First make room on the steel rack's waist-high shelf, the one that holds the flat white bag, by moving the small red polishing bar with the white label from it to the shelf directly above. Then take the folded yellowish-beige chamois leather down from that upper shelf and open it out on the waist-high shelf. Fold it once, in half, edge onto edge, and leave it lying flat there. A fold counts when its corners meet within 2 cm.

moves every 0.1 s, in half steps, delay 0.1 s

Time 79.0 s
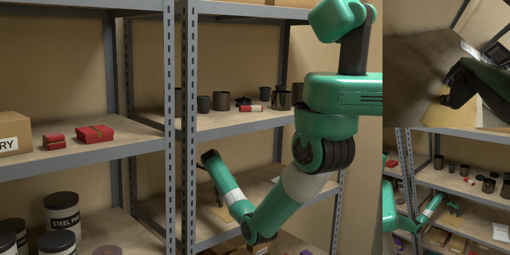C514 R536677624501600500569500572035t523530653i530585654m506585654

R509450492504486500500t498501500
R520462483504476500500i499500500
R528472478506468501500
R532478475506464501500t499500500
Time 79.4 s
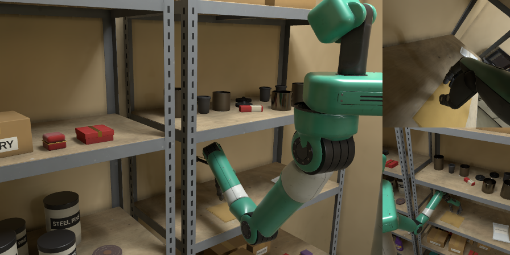C514 R538669622501600502562498579035t523531653i530586654m506585654

R531482474506464499500
R529482475506464499500
R529482475506462501500
R530482477506462501500
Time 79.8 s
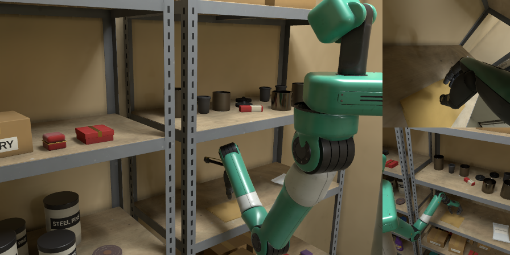C514 R546663616499600508534493594034t522531653i530586654m506585654

R530482477507464500500
R528482478506464501500
R528482478506464501500
R530482477504464500500
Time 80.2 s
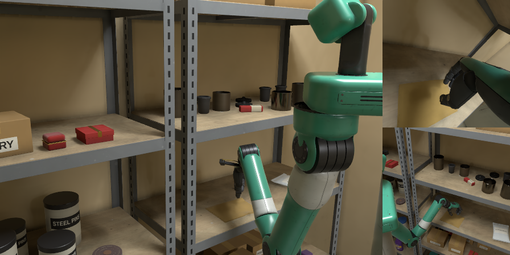C514 R552659611496599513506488599034t522531653i529586654m506585654

R530482477506464499500
R528482478506464501500
R528482478506462501500
R530482477504462500500
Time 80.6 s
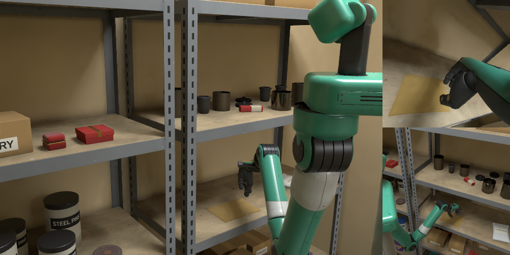C514 R558655606492598516478483596034t522531653i529586654m506585654

R530482477504464500500
R531482478506464501500
R532482475506464501500
R530482477504466500500
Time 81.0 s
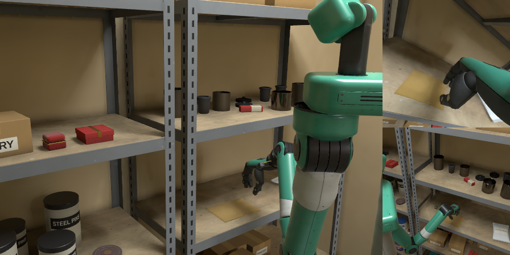C514 R565651601488598518452478585034t522531653i529586654m506585654

R524484482503472501500
R520490487501478502500
R512494493500488500500
hold
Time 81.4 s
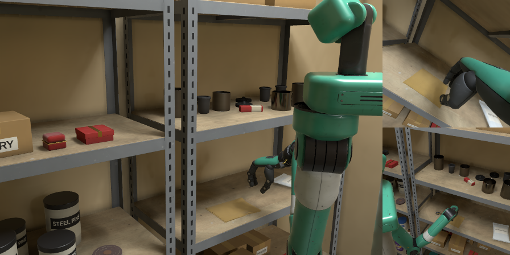C514 R570648597484597519436475573034t522531653i529586654m506585654

hold
hold
hold
hold
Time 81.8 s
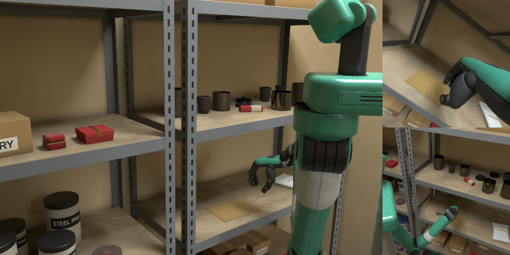C514 R570648597484597518436476573034t522531653i529586654m506585654

hold
hold
hold
hold
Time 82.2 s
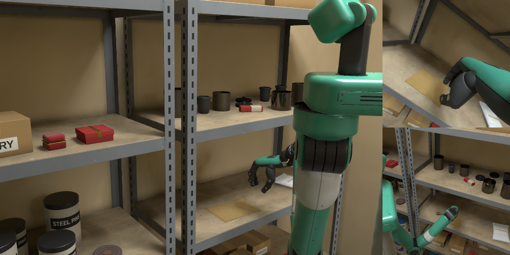C514 R570648597484597518436476573034t522531653i529586654m506585654

hold
hold
hold
hold
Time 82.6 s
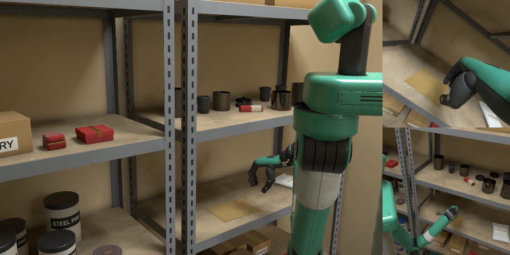C514 R570648597484597518436476573034t522531653i529586654m506585654

done
